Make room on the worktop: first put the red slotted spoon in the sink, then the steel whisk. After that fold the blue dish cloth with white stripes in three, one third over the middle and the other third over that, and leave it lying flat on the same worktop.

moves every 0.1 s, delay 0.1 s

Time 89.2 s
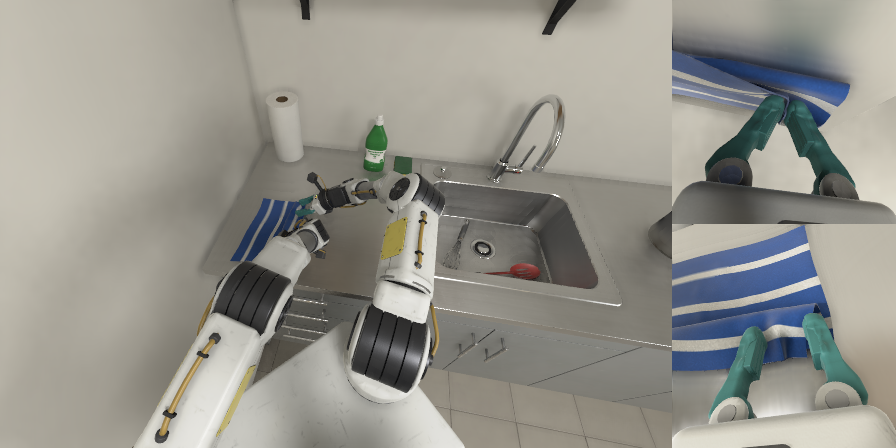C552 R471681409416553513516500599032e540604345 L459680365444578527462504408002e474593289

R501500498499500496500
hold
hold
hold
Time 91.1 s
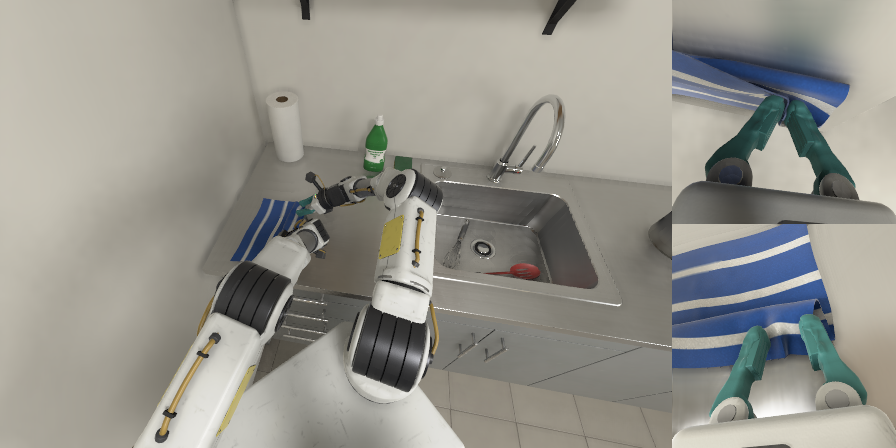C552 R471682408419558512516500599026e539601346 L459680365444578527462504408002e474593289

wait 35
R500499499501500500494
hold
hold
hold
hold
hold
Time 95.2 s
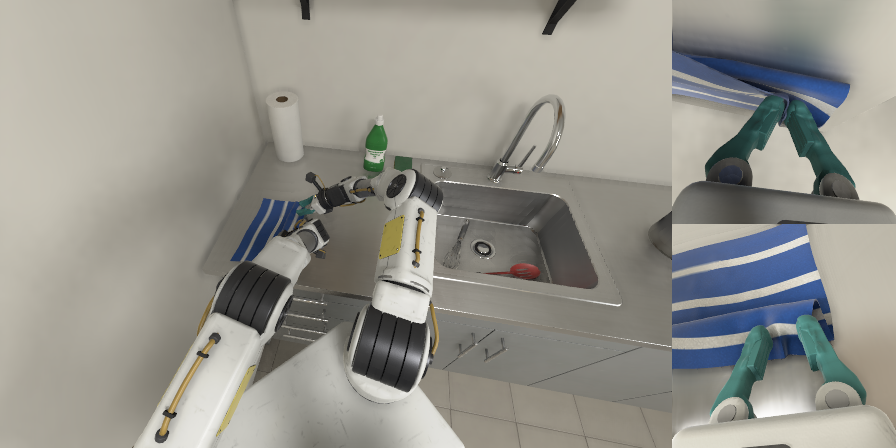C552 R471682408419558513516500599020e539602346 L460680365444578527462504408002e474593289

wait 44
R500498498500500499496
hold
R500498498500500500496
hold
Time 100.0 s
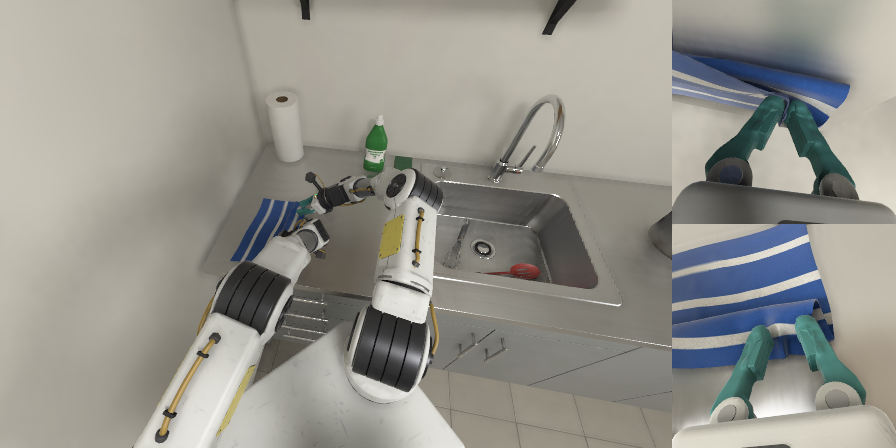C552 R471682408420559513516500599020e539601345 L459680365444578527462504408002e474593289

R500499499
hold
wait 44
R499499498500500500494
hold
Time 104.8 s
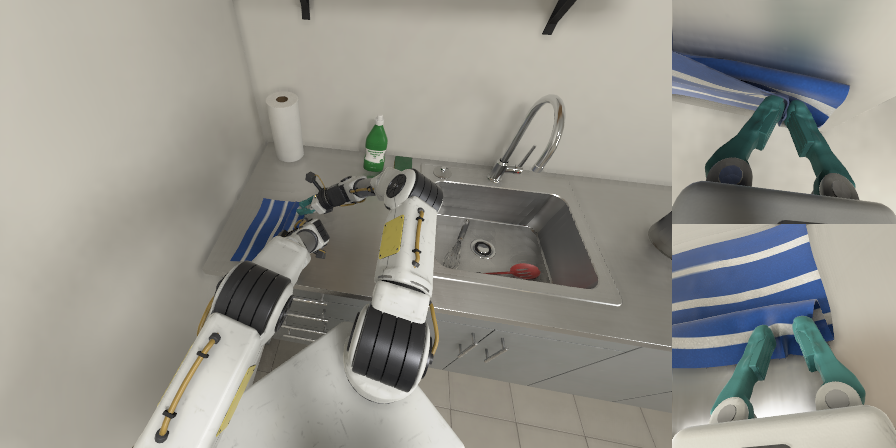C552 R471682408420558513516500599016e539601346 L460680365444578527462504408002e474593289

hold
R500498499
hold
hold
R500499498500500500490
